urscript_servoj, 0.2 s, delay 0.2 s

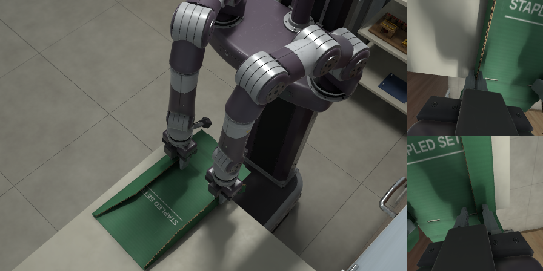R joints -23 53 21 99 -5 8 33, 392 -54 894, 0 -1 -100, -9 -100 2, 35. L joints -12 55 16 104 -1 5 8, 402 117 893, 0 0 -100, -9 -100 0, 7. Torso joints 849. Base. Camera 964 441 2192, -44 -32 -84, -65 76 5
servoj([-0.3946, 0.9175, 0.3624, 1.7234, -0.0857, 0.1480, 0.5693]) # right
rq_move(161) # right
servoj([-0.2073, 0.9559, 0.2767, 1.8199, -0.0223, 0.0922, 0.1405]) # left
rq_move(237) # left
set_torso([0.849])
set_base([0.000, 0.000, 0.0000])

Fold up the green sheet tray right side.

servoj([-0.3904, 0.9381, 0.3599, 1.7151, 0.0115, 0.1282, 0.4685]) # right
rq_move(164) # right
servoj([-0.2064, 0.9551, 0.2748, 1.8199, -0.0070, 0.0953, 0.1217]) # left
rq_move(243) # left
set_base([0.000, 0.000, 0.0001])
